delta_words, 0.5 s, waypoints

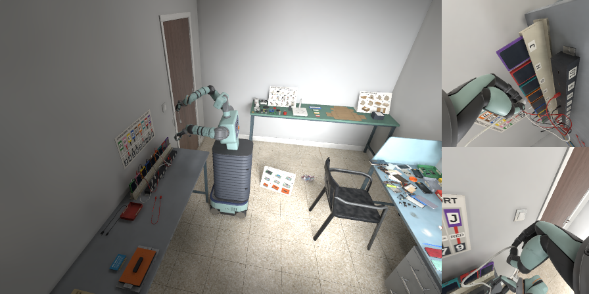R -441 871 1948, -52 84 -15, -41 -8 91, 0, tips 14 32 90, 16 43 92, 6 38 54. L -472 1197 1938, -17 31 -93, 98 0 -18, 1, tips 13 -32 104, 17 -46 105, 4 -46 105. Base. Camera 2147, -1 55 83, 100 1 0

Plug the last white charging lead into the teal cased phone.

R left 16 down 48 near 75 tipnear 6 ccw 29 tipright 6t502504499i501496498m500500500 L left 66 up 37 near 54 tipaway 0 close 1t502484493i500511495m500506498 B500500500
